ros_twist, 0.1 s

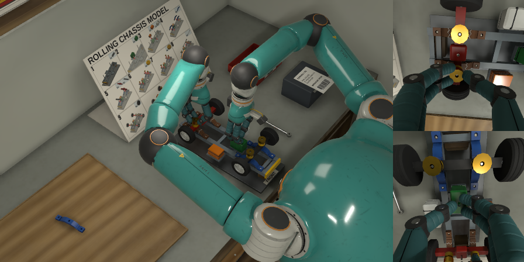R 390 -53 110, 1 0 -100, -8 100 0, 3, tips 0 -11 145, 12 9 146, -12 11 146. L 526 -12 117, 0 0 -100, -100 -9 0, 11, tips 0 14 144, 12 -13 146, -12 -15 146. Base. Camera -257 808 1315, 46 -49 -74, -73 -68 -1

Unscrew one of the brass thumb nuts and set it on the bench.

right_twist: {linear: {x: 0.000, y: 0.000, z: 0.000}, angular: {x: 0.00, y: 0.00, z: 0.00}}
right_gripper: {position: 0.011}
right_thumb: {thumb_x: 0.000, thumb_y: 0.000, thumb_z: 0.000}
right_index: {index_x: 0.000, index_y: 0.012, index_z: -0.001}
right_middle: {middle_x: 0.000, middle_y: 0.000, middle_z: 0.000}
left_twist: {linear: {x: 0.010, y: 0.000, z: 0.008}, angular: {x: 0.00, y: -0.01, z: 2.08}}
left_gripper: {position: 0.001}
left_thumb: {thumb_x: 0.000, thumb_y: 0.000, thumb_z: 0.000}
left_index: {index_x: 0.000, index_y: 0.000, index_z: 0.000}
left_middle: {middle_x: 0.000, middle_y: 0.000, middle_z: 0.000}
cmd_vel: {linear: {x: 0.000, y: 0.000}, angular: {z: 0.00}}
